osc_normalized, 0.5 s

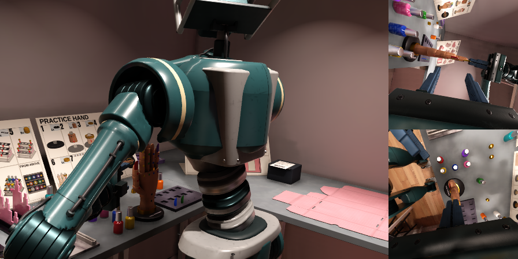R 345 -82 258, 3 0 -100, 100 0 3, 2. L 291 43 183, 38 -93 0, 0 0 100, 56. Base. Camera -479 772 527, 58 -79 -18, -79 -60 7

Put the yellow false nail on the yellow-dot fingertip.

[-0.005, 0.005, -0.036, 0.000, 0.000, 0.000, 1.00, 0.000, 0.000, 0.000, 0.000, 0.000, 0.000, -0.02, 0.000, 0.000, 0.000]
